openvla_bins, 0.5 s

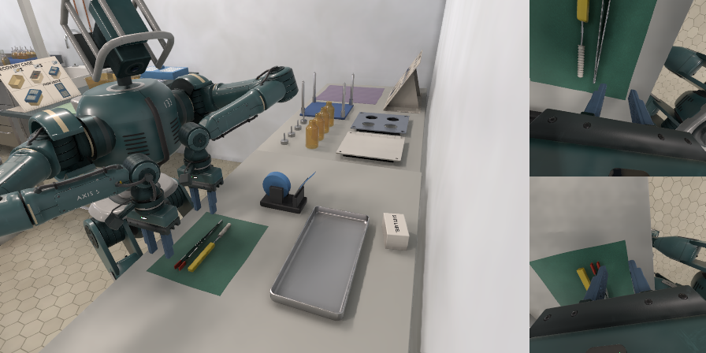R -243 171 798, 5 88 48, -91 -16 38, 38. L -164 85 941, 5 88 48, -91 -15 38, 40. Base. Camera 1440, -5 -88 -48

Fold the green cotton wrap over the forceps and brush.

131 143 136 128 128 128 88 126 145 139 128 128 128 93 128 128 128
